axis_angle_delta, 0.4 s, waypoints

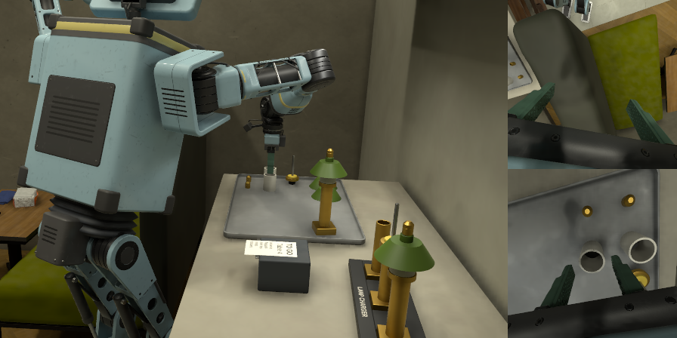R 493 -196 904, 0 0 -100, 87 50 0, 57. L 354 249 1213, 0 0 -100, 0 100 0, 110. Base. Camera -955 -1035 1382, 81 51 -28, 54 -84 4

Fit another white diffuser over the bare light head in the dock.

right position: 0.0 0.0 -0.7; rotation: 0.09 -0.81 0.58 0.1
left position: 0.0 0.0 0.0
